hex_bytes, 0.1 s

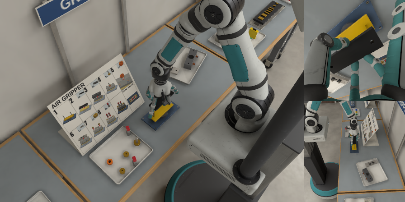R 43 1091 785, 0 100 2, -73 -1 69, 43, tips 0 -29 146, 100 -32 140, 16 25 145, -16 25 146, -91 -30 144. Base. Camera 1217, 0 81 58, 100 -1 0

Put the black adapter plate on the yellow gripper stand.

8027FF80C800800800D2E80080080080080080080F7FE7FF7F17FC80081880B802800800800
